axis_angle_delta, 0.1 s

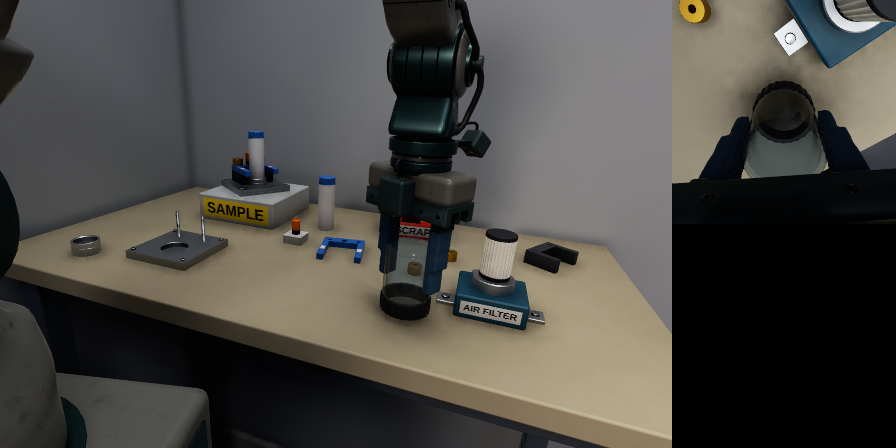R 340 -298 912, 0 0 -100, -71 -71 0, 55. Camera -85 -248 1109, 94 8 -32, 10 -99 4

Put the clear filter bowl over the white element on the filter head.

position: 0.0 0.0 3.7; gripper: 4.5
